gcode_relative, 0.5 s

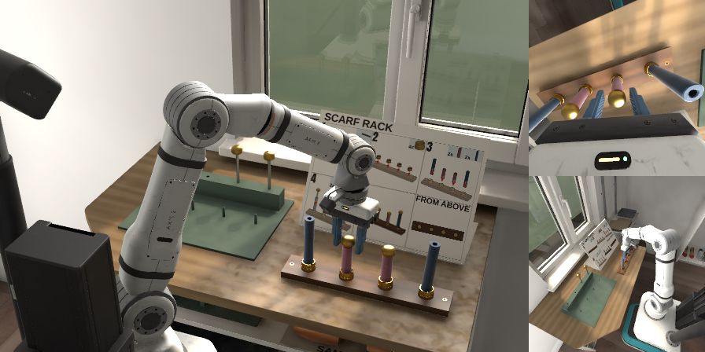R 398 -328 112, -1 0 -100, 26 96 0, 45. Base. Camera -860 -609 1038, 81 31 -51, 35 -94 -1

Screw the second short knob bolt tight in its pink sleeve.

G91 G1 X-0.2 Y0.9 Z0.6 A0.0 B0.0 C3.1 S45.4
